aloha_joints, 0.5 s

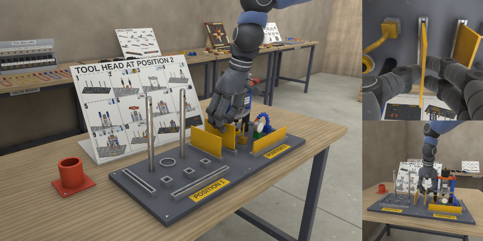R joints 100 43 -113 108 -63 -7 53, 787 -216 900, 21 9 -97, -18 98 5, 0, tips 0 -12 176, 15 10 178, -15 11 178. Torso joints 712. Base. Camera 180 291 1213, 80 -48 -36, -51 -86 0
[1.745, 0.754, -1.966, 1.889, -1.100, -0.126, 0.933, 0.00, 0.000, -0.012, 0.176, 0.015, 0.010, 0.178, -0.015, 0.011, 0.178, 0.712, 0.000, 0.000, 0.000]

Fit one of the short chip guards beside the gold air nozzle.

[1.718, 0.785, -1.970, 1.935, -1.045, -0.223, 0.926, 0.00, 0.000, -0.004, 0.173, 0.015, 0.004, 0.176, -0.015, 0.006, 0.176, 0.712, 0.000, 0.000, 0.000]
